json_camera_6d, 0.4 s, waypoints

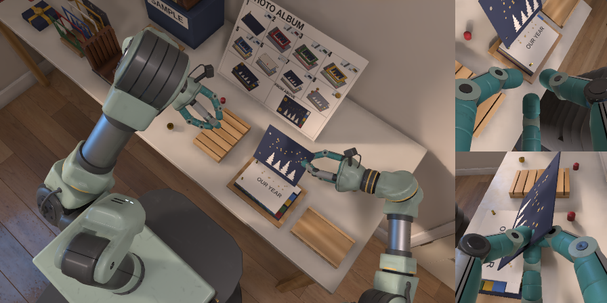R 217 32 940, -83 -26 50, 56 -28 78, 0, tips 0 -7 146, 4 5 146, -5 4 145. L -34 -77 881, 65 60 48, 28 40 -87, 19, tips 0 18 147, 15 -9 147, -15 -9 147. Base. Camera 1802, 2 -42 -91
{"right": {"position": [0.217, 0.032, 0.940], "rotation": [0.060, -0.926, -0.374, 0.559, -0.279, 0.781], "gripper": 0.000, "thumb": [0.000, -0.007, 0.146], "index": [0.004, 0.005, 0.146], "middle": [-0.005, 0.004, 0.145]}, "left": {"position": [-0.034, -0.077, 0.881], "rotation": [0.712, -0.696, -0.092, 0.276, 0.398, -0.875], "gripper": 0.019, "thumb": [0.000, 0.018, 0.147], "index": [0.015, -0.009, 0.147], "middle": [-0.015, -0.009, 0.147]}, "base": [0.000, 0.000, 0.000]}

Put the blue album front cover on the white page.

{"right": {"position": [0.198, 0.072, 0.951], "rotation": [0.251, -0.965, 0.070, 0.350, 0.158, 0.923], "gripper": 0.042, "thumb": [0.000, 0.022, 0.124], "index": [-0.028, -0.016, 0.111], "middle": [0.028, -0.016, 0.111]}, "left": {"position": [-0.035, -0.077, 0.881], "rotation": [0.712, -0.696, -0.092, 0.276, 0.397, -0.875], "gripper": 0.020, "thumb": [0.000, 0.018, 0.147], "index": [0.016, -0.009, 0.147], "middle": [-0.016, -0.009, 0.147]}, "base": [0.000, 0.000, 0.000]}
